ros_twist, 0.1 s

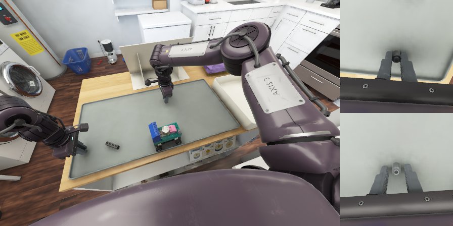R 594 -87 28, 0 0 -100, 99 14 0, 28. L 368 333 28, 0 0 -100, -99 -13 0, 14. Base. Head -12 54. Camera 127 -13 538, 57 -12 -81, -21 -98 0

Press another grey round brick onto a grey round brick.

right_twist: {linear: {x: 0.000, y: 0.000, z: 0.000}, angular: {x: 0.00, y: 0.00, z: 0.00}}
right_gripper: {position: 0.000}
left_twist: {linear: {x: 0.000, y: 0.000, z: 0.000}, angular: {x: 0.00, y: 0.00, z: 0.00}}
left_gripper: {position: 0.000}
cmd_vel: {linear: {x: 0.000, y: 0.000}, angular: {z: 0.00}}
head: {pan: 0.00, tilt: 0.00}
